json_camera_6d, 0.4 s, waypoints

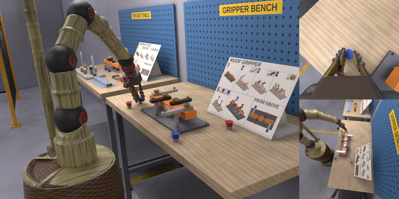R -57 -9 1719, 25 72 64, 92 4 -40, 26. Base. Camera 521, -8 -95 -29
{"arm": {"position": [-0.057, -0.009, 1.719], "rotation": [0.311, -0.688, 0.656, 0.918, 0.039, -0.395], "gripper": 0.026}, "base": [0.000, 0.000, 0.000]}

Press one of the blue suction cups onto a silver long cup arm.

{"arm": {"position": [-0.058, -0.023, 1.715], "rotation": [0.318, -0.690, 0.650, 0.914, 0.043, -0.403], "gripper": 0.020}, "base": [0.000, 0.000, 0.000]}
